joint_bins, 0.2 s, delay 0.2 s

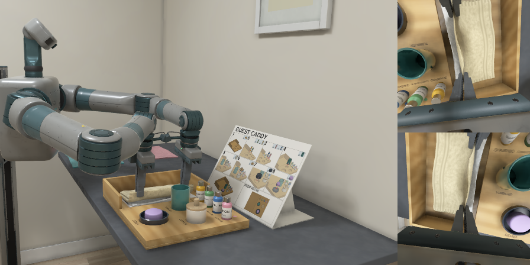R joints 77 56 -80 132 -91 87 -123, 440 -223 863, -5 15 -99, 30 -94 -16, 5. L joints 88 -15 -92 56 89 -97 -91, 606 -171 863, -5 15 -99, -31 94 16, 4. Torso joints 637. Base. Camera 409 -1533 1324, 17 97 -18, 98 -17 3

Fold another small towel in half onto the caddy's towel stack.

127 129 128 127 127 127 127 0 127 127 128 126 127 129 126 0 128 128 128 128
